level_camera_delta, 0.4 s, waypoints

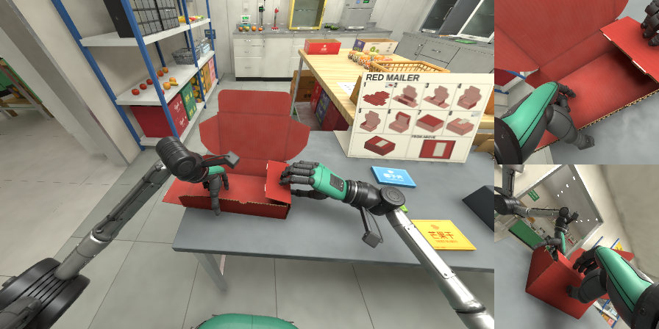R 110 368 285, -74 56 37, -57 -82 9, 36, tips 15 21 124, 21 72 125, 4 73 125, -12 73 121, -28 75 109. L -81 414 283, 14 96 -25, -14 -24 -96, 65, tips 18 9 123, 15 -98 126, 6 -44 74, -10 -40 66, -21 -39 60. Base. Head 4 32. Camera 442, -1 70 71, 100 1 0

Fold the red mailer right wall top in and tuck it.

R494504504497500487498t502501500i501499500m500501500r500500500l500501500 L500518497492501501497t501500500i501505501m500500500l500500500 B500500500 E500500
